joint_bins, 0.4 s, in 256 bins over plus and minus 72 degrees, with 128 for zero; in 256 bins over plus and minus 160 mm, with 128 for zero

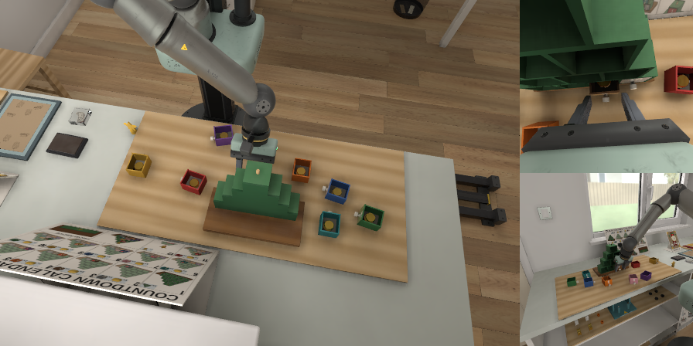R joints 4 53 56 118 -99 53 114, 487 288 48, 47 1 -88, 1 -100 0, 55. Torso joints 476. Base. Camera 855 366 819, -45 -7 -89, -18 98 2

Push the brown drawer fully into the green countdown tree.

127 128 128 130 126 128 131 127 128 128 128 128
